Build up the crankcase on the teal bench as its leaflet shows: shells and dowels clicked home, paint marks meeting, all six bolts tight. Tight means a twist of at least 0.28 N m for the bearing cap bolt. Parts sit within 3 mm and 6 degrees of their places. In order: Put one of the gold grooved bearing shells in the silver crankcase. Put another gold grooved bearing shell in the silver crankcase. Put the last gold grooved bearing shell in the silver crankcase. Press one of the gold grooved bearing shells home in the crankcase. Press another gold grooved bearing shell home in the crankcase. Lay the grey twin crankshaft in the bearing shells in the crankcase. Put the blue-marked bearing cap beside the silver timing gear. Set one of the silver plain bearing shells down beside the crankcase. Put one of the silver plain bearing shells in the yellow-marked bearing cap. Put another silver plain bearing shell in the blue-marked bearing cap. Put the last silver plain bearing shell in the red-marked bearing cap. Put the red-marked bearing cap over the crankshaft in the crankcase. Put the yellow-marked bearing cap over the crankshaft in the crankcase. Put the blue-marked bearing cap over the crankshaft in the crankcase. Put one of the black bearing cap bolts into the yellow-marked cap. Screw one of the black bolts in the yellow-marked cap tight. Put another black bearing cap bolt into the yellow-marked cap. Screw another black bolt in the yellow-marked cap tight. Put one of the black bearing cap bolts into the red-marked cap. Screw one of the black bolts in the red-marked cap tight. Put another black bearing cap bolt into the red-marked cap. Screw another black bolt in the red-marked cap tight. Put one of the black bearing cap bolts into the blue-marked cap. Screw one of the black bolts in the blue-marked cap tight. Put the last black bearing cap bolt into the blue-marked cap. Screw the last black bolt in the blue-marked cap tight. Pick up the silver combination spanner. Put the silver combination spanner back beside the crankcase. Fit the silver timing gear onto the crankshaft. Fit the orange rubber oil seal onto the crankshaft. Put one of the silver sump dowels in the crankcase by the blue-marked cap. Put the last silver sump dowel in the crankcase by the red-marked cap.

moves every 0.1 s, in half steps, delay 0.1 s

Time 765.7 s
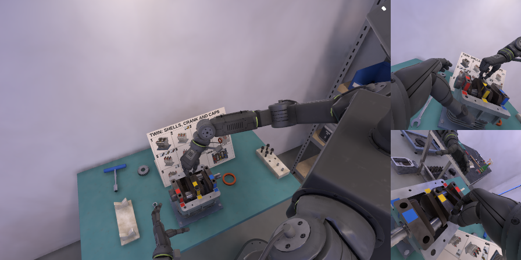C546 R484688370501600500428500430004t513532604i513561606m505537562r491534555l482532550e571634397 L468687324550535579578520441081t512525595i518396595m503396596r490396593l476399575e472619234

Rt500503500
Rt500503500
Rt500502499i500494499l500500499
Rt501506497i501490498m500500498r500500498l500500498
Rt501503498i501493498m500500497
Rr500500498l501500498
Rt500504499i500493499m500500497r500500498l501500498
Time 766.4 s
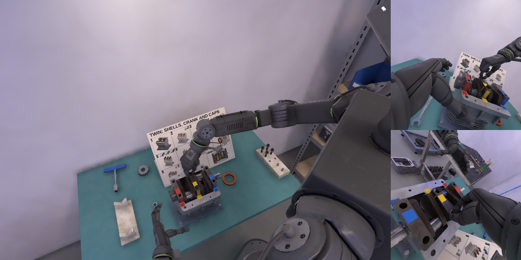C546 R484688370501600500428500430000t513535604i513559605m505537559r491534554l482532548e571634397 L468687324550535579578520441081t512525595i518396595m503396596r490396593l476399575e473619234

Ri500492499r500500498
Rm500500497r500500498l500500498
Rt500506498i501491498r500500498l500500498
Rt501507497i502490497m500500497r500500498
Rt501508496i502488497r500500498l500501498
Rt501509496i501487497m500500498r500501498
R504498500t501510496i501487497m500501498r500501498
Rl500501499
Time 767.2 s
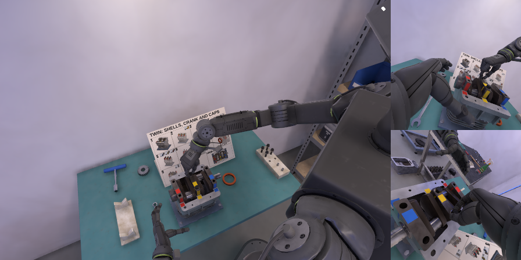C546 R484688370501600500428500430000t513536603i512558605m505537553r492535549l482533544e571634397 L468687324550535579578520441081t512525595i518396595m503396596r490396593l476399575e472619234

Rr500501498
hold
hold
R502498500
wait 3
R502498502500506500500
R502500500500530500500
R502500500500558500500
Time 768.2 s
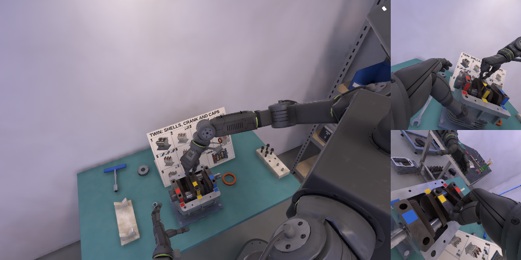C546 R484688370501600500428501431000t515537603i512558605m505538553r492536547l482534543e571634397 L468687324550535579578520441081t512525595i518396595m503396596r490396593l476399575e472619234

R500500500500576500500
R500498502500582502500
R498498504500584502500
R502500502500492500500
hold
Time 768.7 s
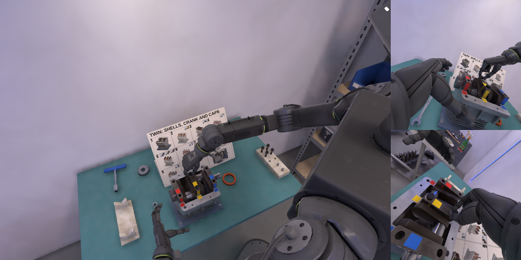C546 R484688369501600499404501471000t513537603i514557605m505538553r492536547l482534543e577639395 L469687324550535579578520441081t512525595i518396595m503396596r490396593l476399575e473619234

Rt503510496r500501500l500501500
hold
hold
R504498500t501508497i501492498
Rt500503499i500497499
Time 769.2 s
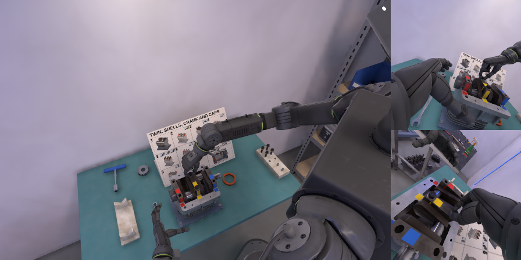C546 R484688369502600500410501457000t515537603i513556605m505538553r492536547l482535543e575636397 L468687324550535579578520441081t512525595i518396595m503396596r490396593l476399575e472619234

Rt500499500i500501500
Rt500498500i500501500
Rt500498500i500501500
Rt500497500i500502500
Ri500502500
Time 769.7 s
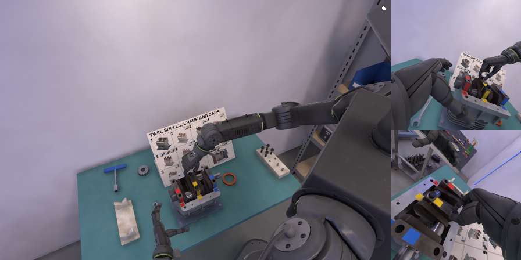C546 R484688369502600500410501457000t515535603i513558605m505538553r492536547l482535543e575636397 L468687324550535579578520441081t512525595i518396595m503396596r490396593l476399575e472619234

hold
Rt500498500
Rt499492501i500499500m500499504r500500501l500499501
Rt498491501i499498500m500498506r500497503l501498503
Ri499497500m500499507r500498506l501498505
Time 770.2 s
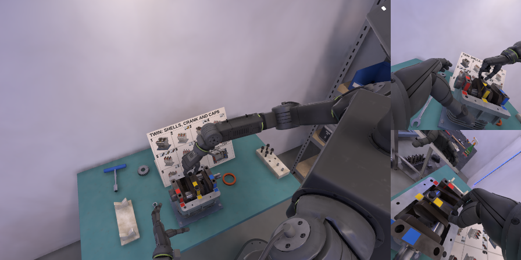C546 R484688369502600500410501457007t514529604i513559605m505537555r492536548l482535544e575636397 L468687324550535579578520441081t512525595i518396595m503396596r490396593l476399575e472619234

Rm500500505
Ri500497500m500500502r500500503l500500503
Rm500501501r500500502
hold
Ri501497500
hold
Ri500497499
Ri500497499
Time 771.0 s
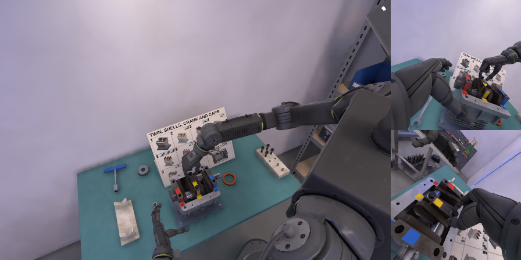C546 R484688369502600500410501457011t513524604i513557605m505537561r492534554l482533549e575636397 L468687324550535579578520441081t512525595i518396595m503396596r490396593l476399575e473619234

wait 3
R504498504i500497499
R504498506500498500500
R502498508
R502498508500498500500i500496499
R502498508
R504498510
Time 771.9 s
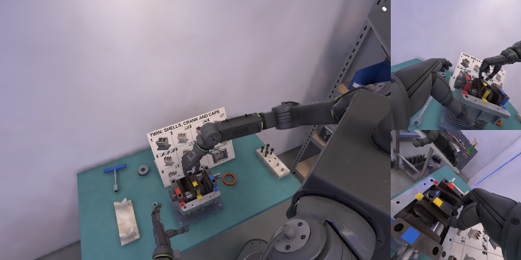C546 R484688369502600500410502456011t513524604i513558605m505537561r492534554l482533549e575636397 L468687324550535579578520441081t512525595i518396595m503396596r490396593l476399575e473619234

Ri499495499
R504498510
R504498510i499493499
R504500508
Ri501492499
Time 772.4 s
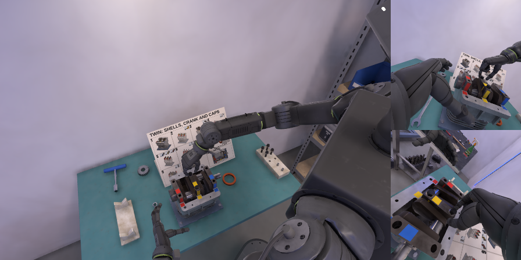C546 R483688371502600500410502456012t513524604i512559606m505537561r492534554l482533549e575636397 L468687324550535579578519441081t512525595i518396595m503396596r490396593l476399575e472619234

Ri501491499
hold
Ri501490498
Rt500501500i501492498m500500502r500500501l500500501
Rt500504500i501495499
R504498500i501496499
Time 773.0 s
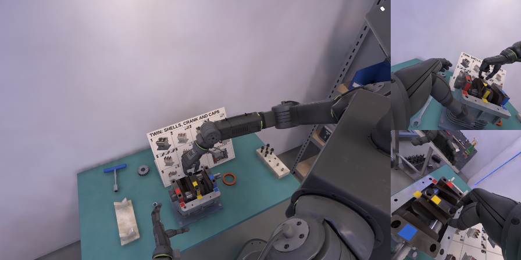C546 R483688371502600500410501456011t513524604i512558606m505537561r492534555l482533549e575636397 L468687324550535579578520441081t512525595i518396595m503396596r490396593l476399575e472619234

Rt500504500i501497499
Rt499504500
Rt499504500i500498500
Rt499504500i500499500
Rt500504500
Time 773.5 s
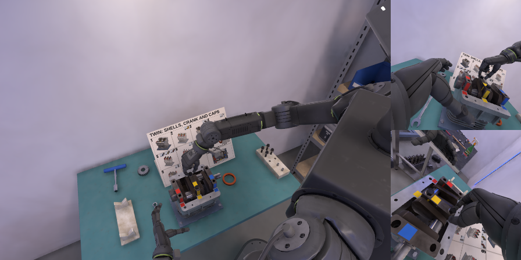C546 R483688371502600500410502456006t512530604i512560606m505537563r492534555l482533550e575636397 L468687324550535579578520441081t512525595i518396595m503396596r490396593l476399575e473619234

Rt500504500
Rt500504500
Rt500502500i500497500
Rt501503498i501492498m500500499r500500499
Rt501507496i502488497m500500497r500500497l500500498
hold
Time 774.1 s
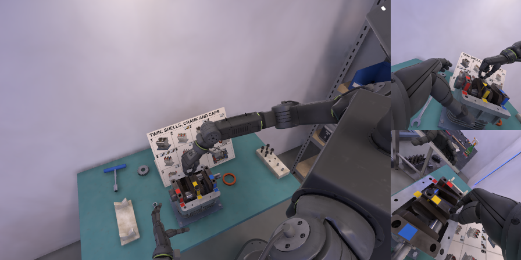C546 R483688371502600500410502456000t513535604i512559606m505537562r492534555l482533550e575636397 L468687324550535579578520441081t512525595i518396595m503396596r490396593l476399575e473619234

R504498500t501507497i502488497m500500497
Rt502508497i502487497m500500497r500500498l501500498
Rt502509497i502486496r500500498
Rm500500497r500500498l500500498
R504498500r500500498l500500498
Rm500500497r500500498
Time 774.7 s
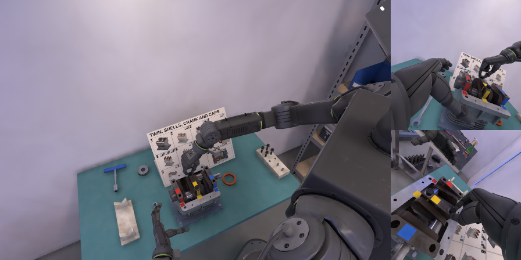C546 R483688371502600500410502456000t512537603i512557605m506537556r492534551l482533546e575636397 L468687324550535579578520441081t512525595i518396595m503396596r490396593l476399575e473618234

Rr500500498l500500498
hold
Rm500501498r500501499l500501499
R502498500
hold
Rr499501499l500501499
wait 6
R504498498500504500500
R504498500500512500500
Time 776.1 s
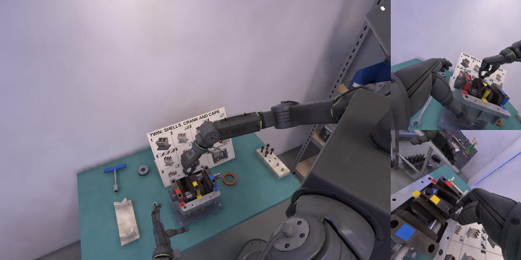C546 R483688371502600500410502456000t512538603i513556605m506538553r491535547l482535543e575636397 L468687324550535579578520441081t512525595i518396595m503396596r490396593l476399575e473619234

R504498500500520500500
R504498500500526502500
R504498500500528502500
R504498500500528500500
R504498500500528500500
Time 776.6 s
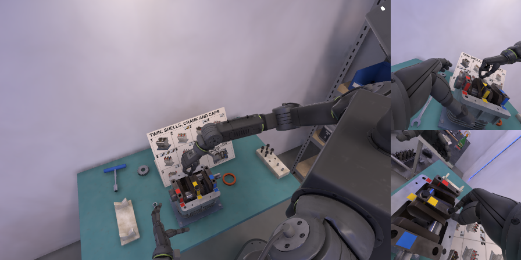C546 R483688372501600500405501470000t512539603i513552604m506538552r491535547l482535543e576637396 L468687324550535579578520441081t512525595i518396595m503396596r490396593l476399575e473618234

R504498498500528500500r500501500
R504500498500528500500
R504498498500528500500
R504498498500528500500
R504498498500530502500
